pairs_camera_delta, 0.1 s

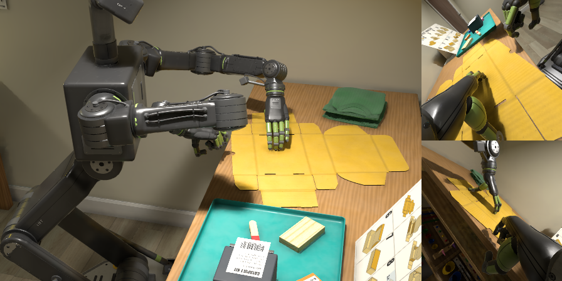R 11 35 1672, 32 79 52, 93 -36 -3, 25, tips 16 19 106, 16 74 108, 6 44 74, -10 40 66, -21 39 60. L 197 -7 1777, 2 87 50, 3 -50 87, 96, tips 15 36 106, 21 -130 107, 4 -132 107, -12 -131 104, -31 -125 84. Base. Camera 1732, -2 -86 -50

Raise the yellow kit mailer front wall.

R: position x=+0 y=+0 z=+0 grip=-1 thumb thumb_x=+0 thumb_y=+0 thumb_z=+0 index index_x=+0 index_y=+0 index_z=-1 middle middle_x=+0 middle_y=+0 middle_z=+1 ring ring_x=+0 ring_y=+0 ring_z=+0 little little_x=+1 little_y=+0 little_z=+0 | L: position x=-1 y=+1 z=+2 rotation rx=+0.5 ry=+0.1 rz=+0.4 thumb thumb_x=+0 thumb_y=+0 thumb_z=+0 index index_x=+0 index_y=+0 index_z=+1 middle middle_x=+2 middle_y=+4 middle_z=+2 ring ring_x=+0 ring_y=+1 ring_z=+0 little little_x=+0 little_y=+0 little_z=-1 | base forward=+0 left=+0 turn_left=+0.0
